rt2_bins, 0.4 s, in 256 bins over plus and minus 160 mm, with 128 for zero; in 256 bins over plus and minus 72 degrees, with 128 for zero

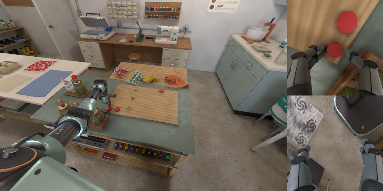R 52 -300 640, -18 -4 -98, 61 78 -15, 126, tips 0 -75 146, 12 74 147, -12 74 147. L 574 509 891, 0 0 -100, -84 -54 0, 52, tips 0 35 145, 12 -35 146, -12 -34 146. Base. Camera 129 31 1588, 67 26 -69, 37 -93 0

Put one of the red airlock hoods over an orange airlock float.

0 128 128 128 128 128 128 0 128 128 128 128 128 128 128 128 128 128 128 127 128 128 128 167 128 123 128 128 133 128 128 133 128 128 128 128
